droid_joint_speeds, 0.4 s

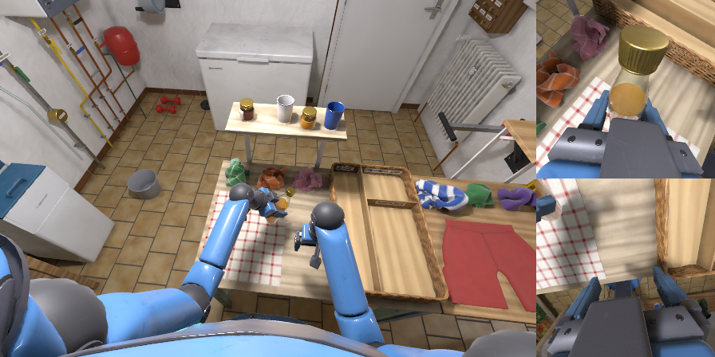R joints -20 -4 120 0 -115 20, 374 -110 180, 0 0 -100, 0 -100 0, 94. L joints -13 7 90 29 -71 -56, 537 6 133, 31 -54 -78, -90 -43 -6, 56. Torso joints 802. Base. Head 6 54. Camera 103 7 918, 58 6 -81, 10 -99 0

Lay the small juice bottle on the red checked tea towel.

[0.00, 0.00, 0.00, 0.00, 0.00, 0.00, 0.00, 0.04, -0.06, 0.25, -0.40, -0.66, -0.17, 0.48, 0.000, 0.000, 0.000, 0.000, 0.00, 0.00]
